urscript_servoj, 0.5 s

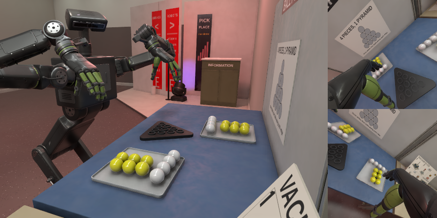R joints 0 96 38 134 -86 88 -132, 336 -316 230, 0 0 -100, 100 0 0, 96, tips 15 -12 123, 21 106 124, 4 106 125, -13 107 122, -28 104 102. L joints 107 22 -75 106 74 -102 80, 453 22 248, 0 0 -100, -100 0 0, 96, tips 15 12 123, 21 -106 124, 4 -106 125, -13 -107 122, -28 -104 102. Torso joints 355. Base. Camera 867 -849 377, -41 87 -27, 90 43 0
servoj([0.0059, 1.6689, 0.6648, 2.3450, -1.4981, 1.5329, -2.3074]) # right
rq_move(0) # right
set_thumb([0.015, -0.012, 0.123]) # right
set_index([0.021, 0.106, 0.124]) # right
set_middle([0.004, 0.106, 0.125]) # right
set_ring([-0.013, 0.107, 0.122]) # right
set_little([-0.028, 0.104, 0.102]) # right
servoj([1.8751, 0.3765, -1.3033, 1.8462, 1.2985, -1.7828, 1.3987]) # left
rq_move(0) # left
set_thumb([0.015, 0.012, 0.123]) # left
set_index([0.021, -0.106, 0.124]) # left
set_middle([0.004, -0.106, 0.125]) # left
set_ring([-0.013, -0.107, 0.122]) # left
set_little([-0.028, -0.104, 0.102]) # left
set_torso([0.355])
set_base([0.000, 0.000, 0.0000])

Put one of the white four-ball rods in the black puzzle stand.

servoj([0.0057, 1.6741, 0.6658, 2.3475, -1.4959, 1.5301, -2.3025]) # right
servoj([1.8750, 0.3807, -1.3024, 1.8499, 1.2990, -1.7830, 1.3984]) # left
set_base([-0.003, -0.040, -0.2697])
